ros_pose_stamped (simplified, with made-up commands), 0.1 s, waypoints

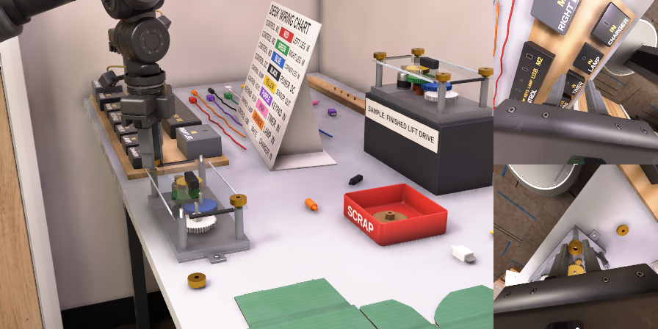R 401 -122 889, 0 0 -100, 57 82 0, 24. L 434 192 953, 0 0 -100, -94 -33 0, 35. Base. Camera 252 -1207 1272, 27 90 -35, 95 -30 -3
right_pose: {position: {x: 0.4012, y: -0.1219, z: 0.8895}, orientation: {x: 0.299, y: 0.954, z: 0.001, w: 0.002}}
right_gripper: {position: 0.0236}
left_pose: {position: {x: 0.4344, y: 0.1918, z: 0.9527}, orientation: {x: 0.815, y: -0.580, z: 0.000, w: 0.001}}
left_gripper: {position: 0.0350}
base: {forward: 0.0000, left: 0.0000, turn_left: 0.000}

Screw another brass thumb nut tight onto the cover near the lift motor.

right_pose: {position: {x: 0.3993, y: -0.1215, z: 0.8898}, orientation: {x: 0.521, y: 0.853, z: 0.001, w: 0.002}}
right_gripper: {position: 0.0202}
left_pose: {position: {x: 0.4337, y: 0.1914, z: 0.9536}, orientation: {x: 0.815, y: -0.580, z: 0.001, w: 0.001}}
base: {forward: 0.0000, left: 0.0000, turn_left: 0.001}
